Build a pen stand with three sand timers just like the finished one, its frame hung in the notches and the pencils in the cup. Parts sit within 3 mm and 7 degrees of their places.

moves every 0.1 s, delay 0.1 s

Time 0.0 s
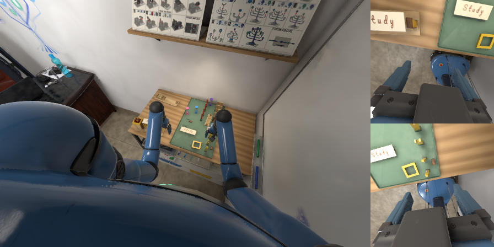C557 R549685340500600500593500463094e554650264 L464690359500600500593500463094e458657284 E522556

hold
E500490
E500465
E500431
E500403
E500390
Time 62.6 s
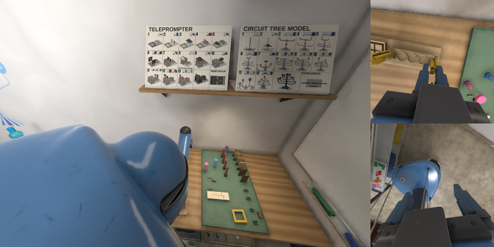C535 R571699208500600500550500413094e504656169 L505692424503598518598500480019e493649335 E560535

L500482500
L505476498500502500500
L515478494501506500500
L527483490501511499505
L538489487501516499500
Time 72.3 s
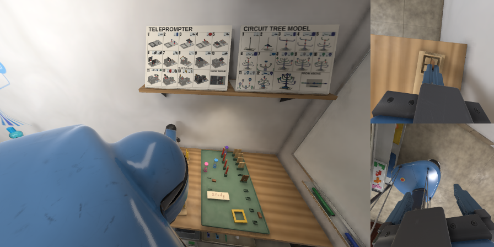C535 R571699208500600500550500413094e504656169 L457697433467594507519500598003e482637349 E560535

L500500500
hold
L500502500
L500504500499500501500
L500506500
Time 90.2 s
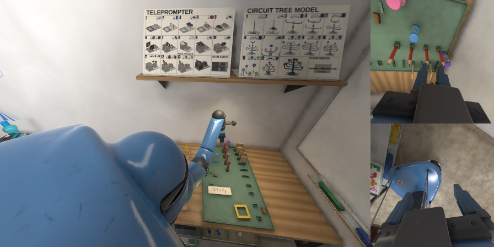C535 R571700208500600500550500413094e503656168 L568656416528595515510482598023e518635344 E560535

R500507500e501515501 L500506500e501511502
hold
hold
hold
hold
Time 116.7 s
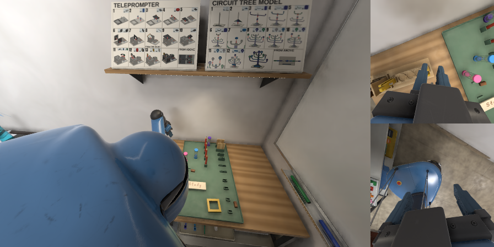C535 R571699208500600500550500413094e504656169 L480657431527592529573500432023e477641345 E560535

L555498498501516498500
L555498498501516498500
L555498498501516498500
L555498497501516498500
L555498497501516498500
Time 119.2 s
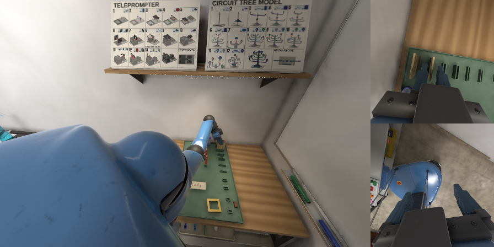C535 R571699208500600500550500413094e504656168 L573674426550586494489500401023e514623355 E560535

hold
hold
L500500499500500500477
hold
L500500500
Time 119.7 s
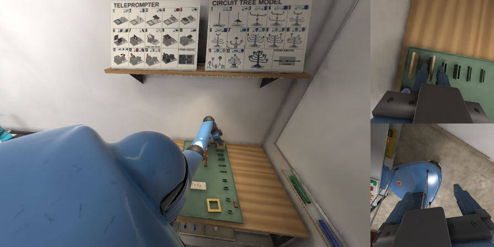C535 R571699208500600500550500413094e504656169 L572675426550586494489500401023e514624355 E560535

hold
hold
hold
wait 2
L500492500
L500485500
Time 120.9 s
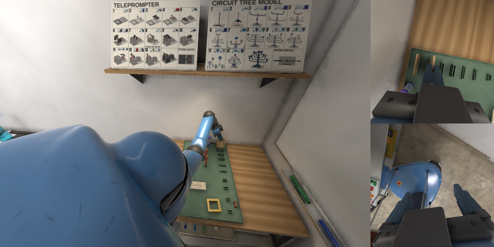C535 R571699208500600500550500413094e504656169 L570661427550587498496500400004e512625354 E560535

L471468505499483500500
L469470506499482500500
L469472506500482500500
L470473506500482500500
L471474506500482500500
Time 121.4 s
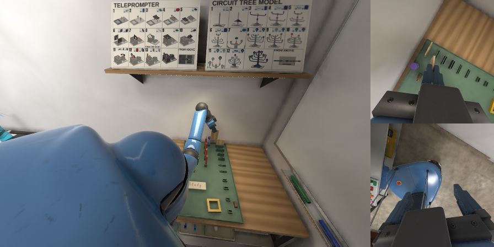C535 R571699208500600500550500413094e504656169 L554643430548586514528500404004e505630353 E560535

L473480505500484500500
L476489504499486500500
L474495505499485500500
L471499506500483500500
L469501506500482501500
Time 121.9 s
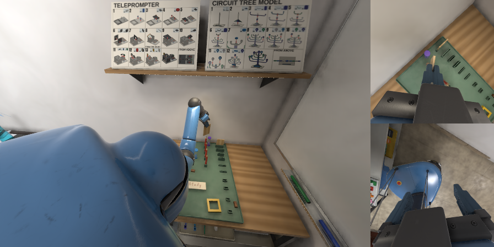C535 R571699208500600500550500413094e504656169 L539636432542586528556499417004e500632352 E560535

L468502505500481501500
L468501505500481500500
L468502505500482500500
L468502505500482500500
L468502505500481500500
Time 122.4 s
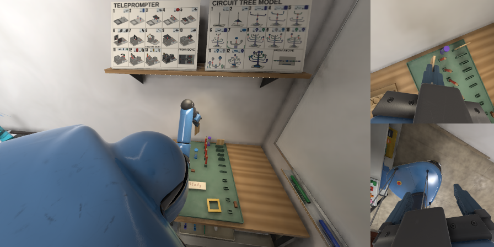C535 R571699208500600500550500413094e504656169 L521637436529587540581499442004e495636350 E560535

L468502505500481501500
L468502505500482501500
L468502504500482500500
L470502504500483500500
L481501502500489500500
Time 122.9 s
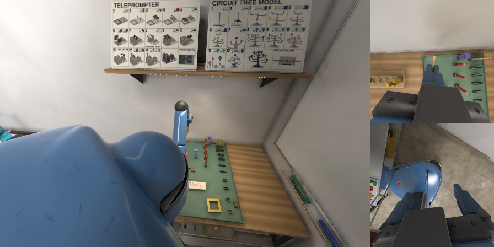C535 R571699208500600500550500413094e504656169 L503638438514587548596499474004e490638348 E560535

hold
L500500500
hold
hold
hold
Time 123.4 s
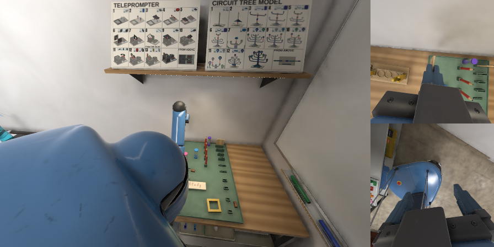C535 R571699208500600500550500413094e504656169 L500639439510587549598500480004e490638348 E560535

L486500502500492500500
L472501503500484500500
L467502503500482500500
L467503503500482501500
L467502504500481501500
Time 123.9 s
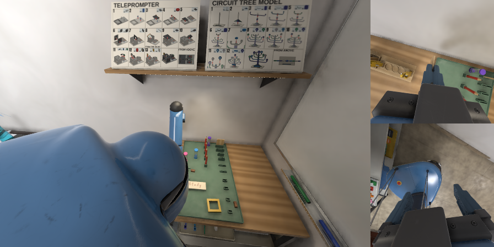C535 R571699208500600500550500413094e504656169 L487640440498587550600500505004e487638348 E560535

L467502503500481500500
L468502503500482500500
L468502503501482500500
L468501503501481500500
L468501502500481501500
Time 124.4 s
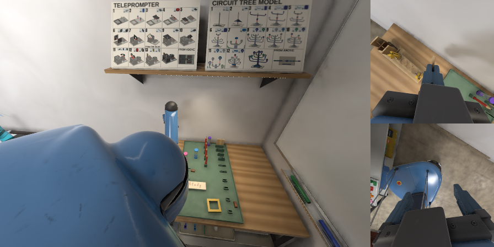C535 R571699208500600500550500413094e504656169 L469641442481587546592499540004e483636350 E560535

L467502502499482501500
L468502502500482500500
L468502502500481500500
L468502502500481500500
L468501502500482500500
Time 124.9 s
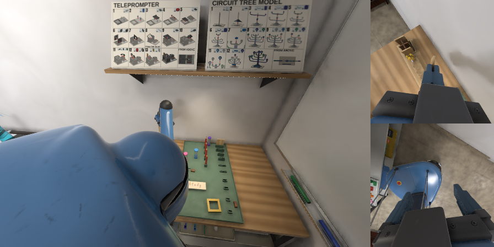C535 R571699208500600500550500413094e504656169 L451642443466587536572500570004e479632354 E560535

L468502501500482501500
L469502501500482501500
L469502501501482500500
L469501501501482500500
L470502502500482500500
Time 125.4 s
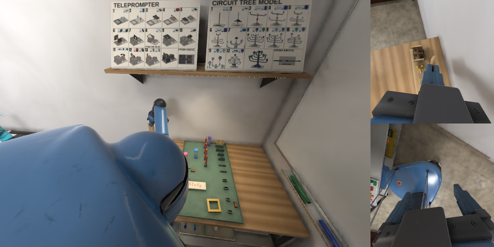C535 R571699208500600500550500413094e504656169 L434644444455587522544500590004e473624359 E560535

L471505501500482500500
L474510501500484500500
L481519501500489500500
L489529501500494500500
L496539500
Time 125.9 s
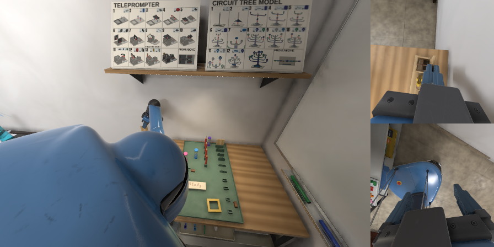C535 R571699208500600500550500413094e504656169 L422652445451587509520501598004e468615363 E560535

L499543500
L500536500501500500500
L500524500
L501512499
hold
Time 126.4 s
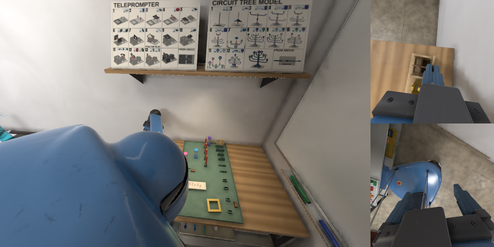C535 R571699208500600500550500413094e504656169 L422669445451587510519500598004e468618361 E560535

L500500500
hold
hold
L500501498
L500503497
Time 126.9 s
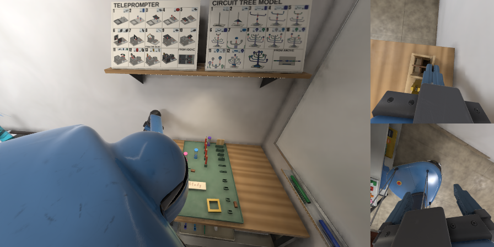C535 R571699208500600500550500413094e504656168 L422669445451587510519500598004e468619361 E560535

L499503497
L499502498
L500504498
L500506499
L500506500
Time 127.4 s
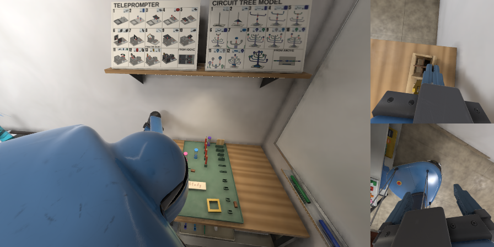C535 R571699208500600500550500413094e504656169 L421671444451587510519500598004e468620360 E560535

L500506500
L500505500
L500504500
L500502500
hold
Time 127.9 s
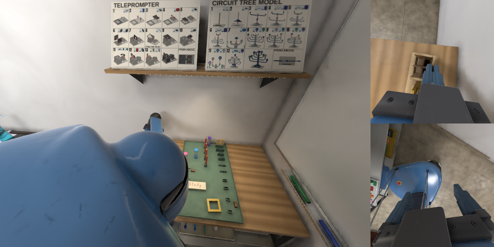C535 R571699208500600500550500413094e504656169 L421674444451587510519500598004e468620360 E560535

hold
L500501500499500500515
L500501500499500500509
hold
hold
hold
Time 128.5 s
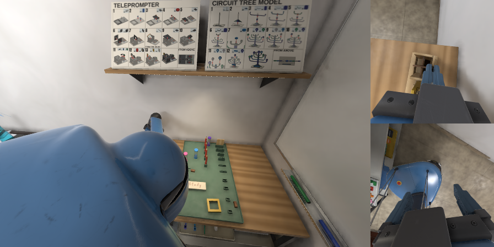C535 R571699208500600500550500413094e504656169 L421674444451587509519501598019e468620360 E560535

hold
L500493500
L500483500
L505474500500500499500
L514468499500500497500
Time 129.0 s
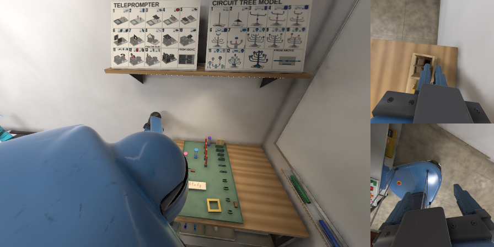C535 R571699208500600500550500413094e504656169 L422669444451587509519501598013e468620360 E560535

L524466499500500496510
L531467499499499495500
L535468499498499495500
L536469499498499494500
L536471499499499494500
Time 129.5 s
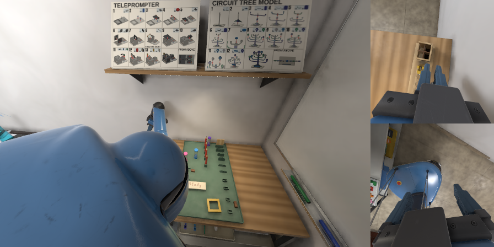C535 R571699208500600500550500413094e504656169 L439650443460591507518500598023e474618362 E560535

L533473499499499495500
L528477499499499495500
L520483499499499496500
L511490499499500498500
L504496500
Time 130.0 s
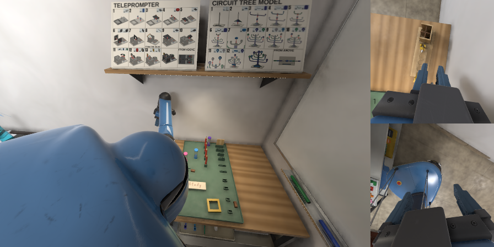C535 R571699208500600500550500413094e504656169 L451639442466594506517500599023e478614365 E560535

hold
L500500500
hold
R500502500 L500501500
R500508500e500508500 L500508500e500508500
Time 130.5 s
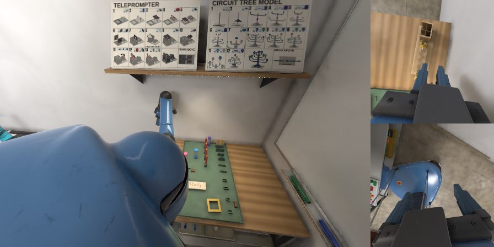C535 R571699208500600500550500413094e504656169 L452639443466594506517500598023e478613365 E560535

R500516500e500517500 L500517500e500517500
R500522500e500521500 L500523500e500522500
R500525500e499520500 L500524500e500522499
R500523500e499520500 L500523500e500521499
R500520500e500520500 L500520500e500520500
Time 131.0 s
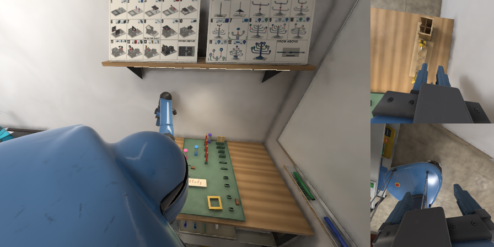C535 R571700208500600500550500413094e503656168 L452641442466594506517500598023e478614365 E560535

R500519500e500520500 L500519499e500520500
R500518499e500520500 L500518499e500519500
R500513500e501520501 L500513500e500516502
Re501513501 Le500508502
hold
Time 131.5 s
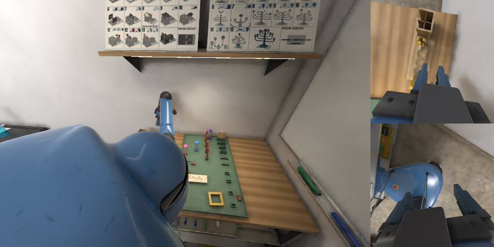C535 R571698208500600500550500413094e504656168 L452639442466594506517500598023e478613365 E560535

R500500499
hold
hold
hold
B506496500
B515490500
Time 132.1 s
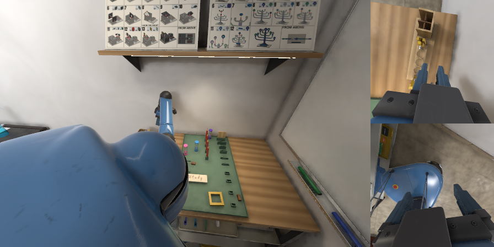C535 R571699208500600500550500413094e505656168 L452639442466594506517500598023e479613365 E560535

B525484500
B531479500
B535477500
B535477500
B531479500
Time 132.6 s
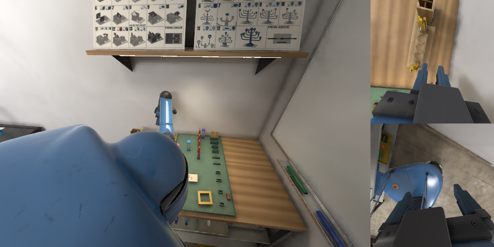C535 R571699208500600500550500413094e505656169 L452639443466594506517500598023e480613365 E560535

B525483500
B516489500
hold
hold
L496501500
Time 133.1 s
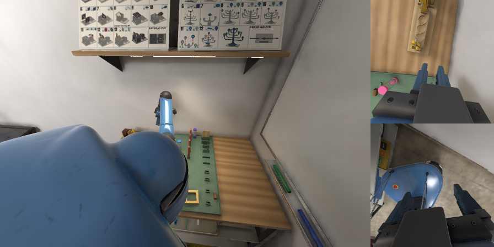C535 R571699208499600500550500413094e502656169 L451639443466594506517500598023e477613365 E560535

hold
hold
hold
hold
hold
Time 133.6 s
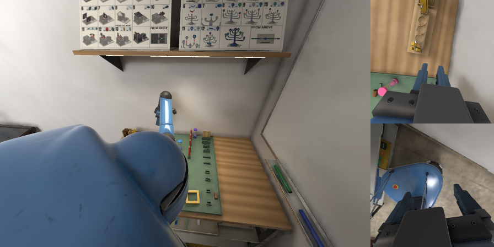C535 R571699208500600500550500413094e503656169 L452639443466594506517500598023e478613365 E560535

hold
L503500501504500500500
L507499503508500501500
L514499505510500500500
L523499506509500499500
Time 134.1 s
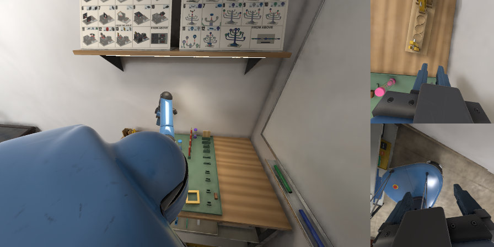C535 R571699208500600500550500413094e504656169 L454639443466593513517493598023e480618363 E560535

L535499507507500497500
L546498508506500494500
L551499506505500492500
L552499505504501492500
L553499503503501492500
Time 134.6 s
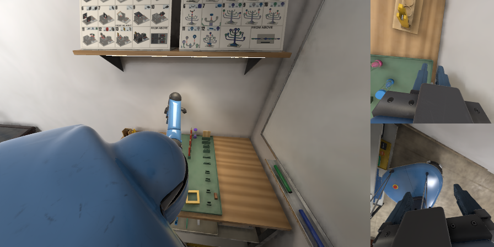C535 R571699208500600500550500413094e504656169 L476638447475594525516479596023e490620362 E560535

L553498501503501491500
L553498499501501490500
L552498498499501490500
L552498497499502490500
L553499495499502490500
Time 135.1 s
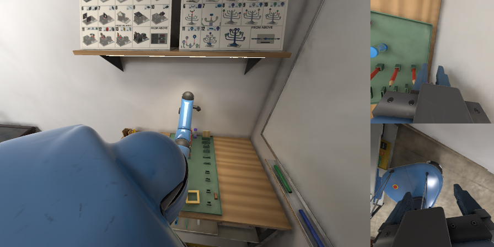C535 R571699208500600500550500413094e504656169 L506637447492596527514474596023e500619362 E560535

L551501493497501490500
L549504491495501490500
L547509489491501490500
L545512488487501491500
L537514489486500493500
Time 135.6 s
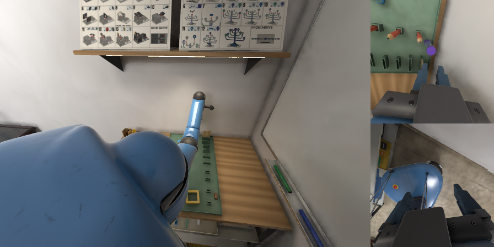C535 R571699208500600500550500413094e504656169 L533640442510598516511483598023e509613363 E560535

L529517491487500494500
L517518494491500496500
L507516498495500498500
L502510499
L500503500499500499500
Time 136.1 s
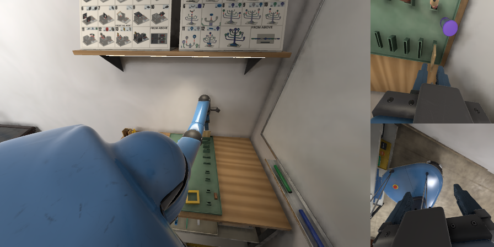C535 R571699208500600500550500413094e504656169 L544649439517599498511500599023e511607365 E560535

hold
hold
hold
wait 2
L501499500
hold
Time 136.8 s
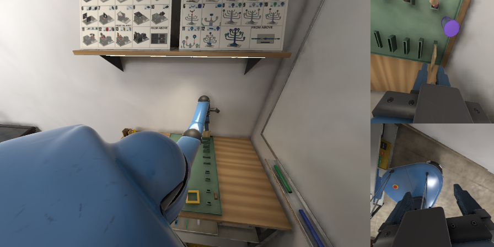C535 R571699208500600500550500413094e504656169 L544649439518598498511500599023e511606365 E560535

hold
hold
L499508500
L499515501501500500500
L499516501
L499513500
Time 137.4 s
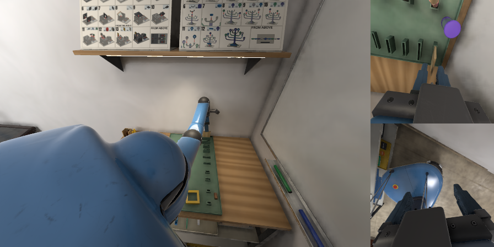C535 R571699208500600500550500413094e504656169 L544654439517598498511500599023e511608364 E560535

L499507500
hold
hold
L500499500500500501477
hold
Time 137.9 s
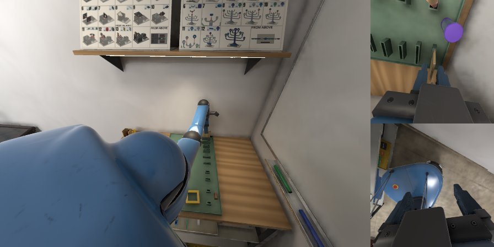C535 R571699208500600500550500413094e504656169 L544656439517598499511500599023e511608364 E560535

L501500500500500500500
hold
hold
hold
hold
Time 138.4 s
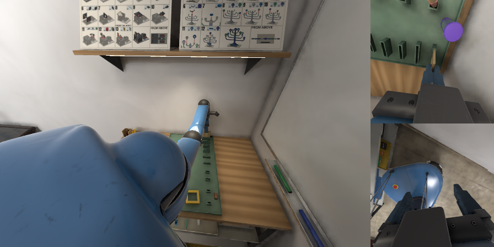C535 R571699208500600500550500413094e504656169 L544656439517599499511500599004e511608364 E560535

hold
R500498500 L500498500
R500493500e500494500 L500493500e500494500
R500487500e500486500 L500486500e500487500
R500481500e500481500 L499480499e500481500
R500476499e500480500 L499476499e500479500
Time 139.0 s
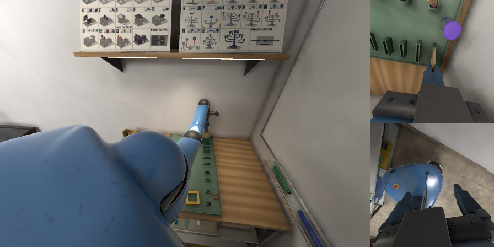C535 R571698208500600500550500413094e504655169 L544656439517599498511500599004e511607364 E560535

R500475499e501480500 L500475500e500478500
R500478500e500480500 L500477500e500478501
R500478500e500480500 L500478500e500479500
R500479500e500480500 L500479500e500480500
R500480500e500480500 L500479500e500480500
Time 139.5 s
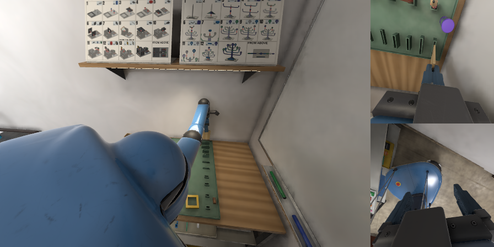C535 R571697208500600500550500413094e504656169 L544654439517599498511500599004e511608364 E560535

R500480500e500480499 L500480500e500480500
R500481500e500480499 L500481500e500480500
R500481500e500480500 L500481500e500480500
R500480500e500480500 L500480500e500480500
R500480500e500480500 L500479500e500480500
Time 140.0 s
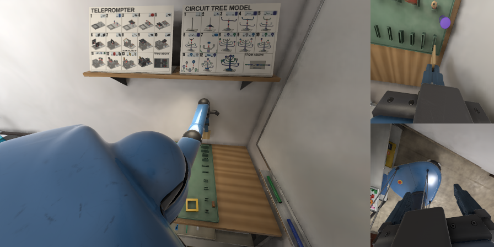C535 R571697208500600500550500413094e504655169 L544654439517599498511500599004e511607364 E560535

R500482500e499479499 L500481499e500481500
R499486500e498478499 L500486499e500482499
R499493499e498487499 L500494500
hold
hold
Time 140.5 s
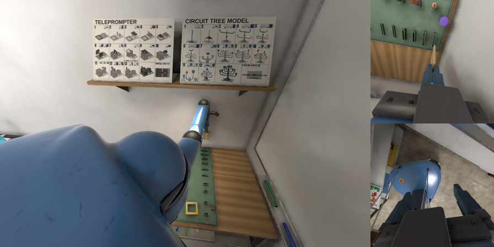C535 R571699208500600500550500413094e504656169 L544657439517599498511500599004e511608364 E560535

L500498500
hold
hold
L496499499501503499500
L491499499503508499500
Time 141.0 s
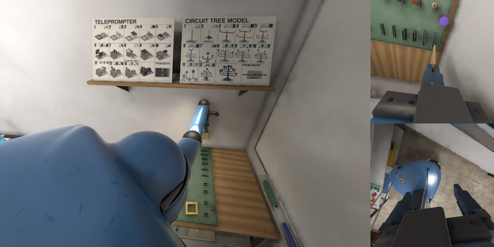C535 R571699208500600500550500413094e504656169 L544656439517599499511499599004e510609364 E560535

L485499500504513499500
L482498499505516499500
L480498499506517499500
L480498499507517499500
L480498498507517500500
